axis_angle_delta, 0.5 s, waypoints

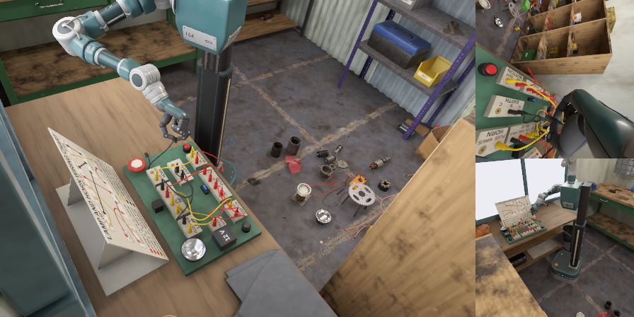R 433 127 961, 60 32 -74, -46 89 1, 0, tips 18 35 106, 19 56 107, 7 45 63, -10 43 56, -22 42 51. Base. Camera 1112 546 1791, -64 -19 -74, -43 89 14

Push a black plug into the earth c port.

position: 0.0 -0.6 -3.9; rotation: 0.46 -0.81 0.36 13.9; gripper: 0.0; thumb: 0.1 0.8 -0.4; index: 0.1 -0.7 -0.3; middle: 0.0 0.0 0.0; ring: 0.0 0.0 0.0; little: 0.1 -0.1 0.1
base: 0.0 0.0 0.0
